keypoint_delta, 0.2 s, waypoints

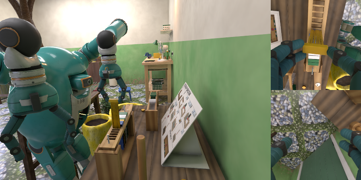R -219 211 315, 0 100 0, 81 0 59, 84, tips 0 -51 145, 12 50 147, -12 50 147. L -104 212 628, 2 100 1, -99 2 11, 36, tips 0 27 145, 12 -28 147, -12 -25 146. Base. Camera 504, -2 28 96, 100 6 0

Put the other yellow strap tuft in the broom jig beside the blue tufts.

R500500500497500497504500503t500500500i500500500m500501500 L500503500515500499485500501t500489497i500511497m500506499 B500500500
